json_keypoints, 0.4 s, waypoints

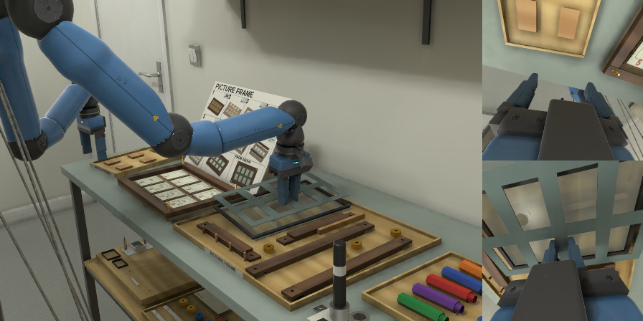R 628 -214 907, 0 11 -99, 100 -2 0, 23. L 347 430 939, 0 0 -100, 11 -99 0, 94. Base. Camera -209 -1311 1470, 51 80 -31, 83 -55 -5
{"right": {"points": [627.5, -226.3, 1026.3, 606.3, -213.3, 907.0, 649.3, -214.1, 907.0]}, "left": {"points": [346.7, 429.6, 1058.5, 353.0, 372.9, 938.5, 340.4, 486.2, 938.5]}, "base": [0.0, 0.0, 0.000]}

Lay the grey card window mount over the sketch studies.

{"right": {"points": [587.1, -217.9, 1045.9, 571.2, -213.9, 925.8, 603.8, -220.5, 925.9]}, "left": {"points": [346.5, 429.6, 1058.6, 352.8, 372.9, 938.6, 340.2, 486.2, 938.6]}, "base": [0.0, 0.1, 0.000]}
